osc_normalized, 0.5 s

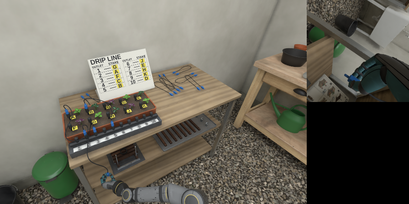R 596 155 634, 94 -13 -32, 12 99 -5, 8, tips 13 28 104, 17 49 106, 3 49 105. Base. Camera 73 107 1544, 71 -32 -63, -41 -91 0

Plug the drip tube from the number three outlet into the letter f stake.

[-0.067, -0.091, 0.611, 0.025, -0.038, -0.013, 1.00, 0.000, 0.000, 0.000, 0.000, 0.000, 0.000, 0.000, 0.000, 0.000, 0.000, 0.000, 0.000]
